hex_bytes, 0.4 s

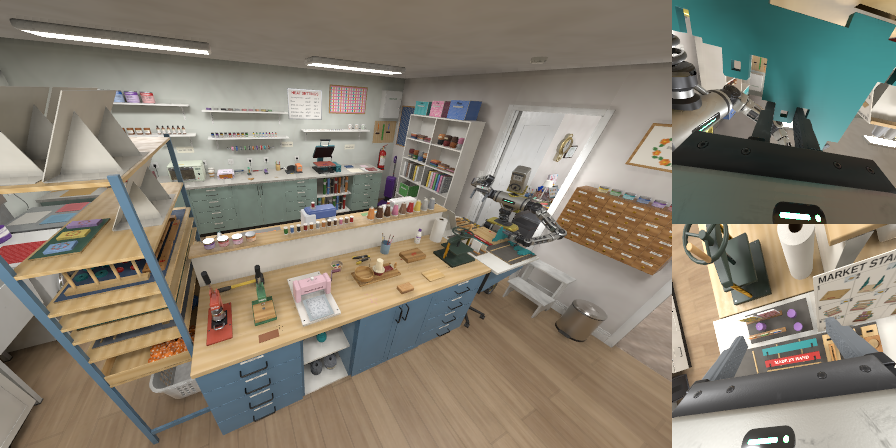R 1363 768 1946, -42 87 -27, -37 11 92, 110. L 1702 1063 1870, -40 -1 92, -92 0 -40, 26. Base. Camera 1199, 2 49 87, 100 -5 0

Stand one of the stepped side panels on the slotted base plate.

80080080080080080000083981085C7E89037F5FFF800800800
